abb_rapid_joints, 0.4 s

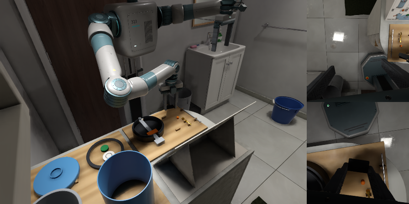R joints 63 24 -92 123 -118 92 -56, 405 -43 66, -2 0 -100, 43 90 -1, 54. L joints 97 53 -78 121 -77 103 -110, 495 271 378, 0 0 -100, 1 -100 0, 128. Torso joints 801. Base. Camera 968 -635 655, -64 53 -56, 66 75 -5
T_ROB_R: MoveAbsJ [62.6,23.8,-92.5,122.7,-117.7,91.9,-55.8], vmax, fine, tool0;
T_ROB_R: g_MoveTo 54.1;
T_ROB_L: MoveAbsJ [97.2,53.4,-78.2,121.4,-77.1,102.7,-109.8], vmax, fine, tool0;
T_ROB_L: g_MoveTo 128.0;
Set_torso [800.8];
Set_base [0.0,0.0,0.0];

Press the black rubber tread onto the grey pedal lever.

T_ROB_R: MoveAbsJ [59.4,33.6,-80.3,121.7,-112.4,96.4,-14.0], vmax, fine, tool0;
T_ROB_R: g_MoveTo 44.2;
Set_base [0.0,0.1,0.0];
